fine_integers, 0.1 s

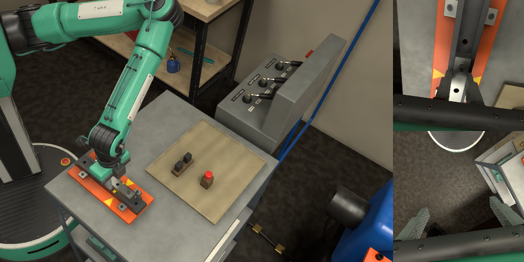R 424 -55 262, 0 0 -100, 0 100 0, 110. L 507 317 58, 0 0 -100, -43 90 0, 23. Camera 1058 205 990, -52 36 -77, 45 88 11
42394,-5492,26249,-1,-31398,30,11000,50688,31683,5790,6962,-30620,-4,2322

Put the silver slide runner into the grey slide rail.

42384,-5494,26253,14,-31400,30,11000,50681,31684,5875,6959,-30608,8,4422
